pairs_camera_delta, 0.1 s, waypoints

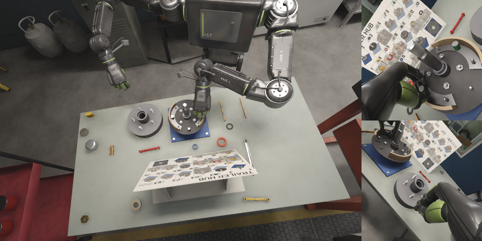R -270 -171 929, 11 40 91, 41 81 -41, 0, tips 15 50 121, 23 47 124, 5 47 123, -10 42 57, -22 41 52. L 96 -42 896, 20 42 89, 22 -90 37, 11, tips 19 -33 123, 24 -60 125, 7 -58 125, -10 -43 56, -22 -42 51. Base. Camera 1761, -11 -40 -91

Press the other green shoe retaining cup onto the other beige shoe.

R: position x=+0 y=+0 z=+0 rotation rx=+0.0 ry=-0.1 rz=+0.1 thumb thumb_x=+6 thumb_y=+32 thumb_z=-22 index index_x=-5 index_y=-17 index_z=-9 middle middle_x=-1 middle_y=-16 middle_z=-10 ring ring_x=+1 ring_y=+0 ring_z=+0 little little_x=+0 little_y=+0 little_z=+0 | L: position x=+2 y=+0 z=+0 rotation rx=+0.0 ry=+0.2 rz=+0.2 grip=+2 thumb thumb_x=-2 thumb_y=+2 thumb_z=+0 index index_x=+0 index_y=+0 index_z=+0 middle middle_x=+0 middle_y=-1 middle_z=+0 ring ring_x=+0 ring_y=+0 ring_z=+2 little little_x=+0 little_y=+0 little_z=+1 | base forward=+0 left=+1 turn_left=+0.0
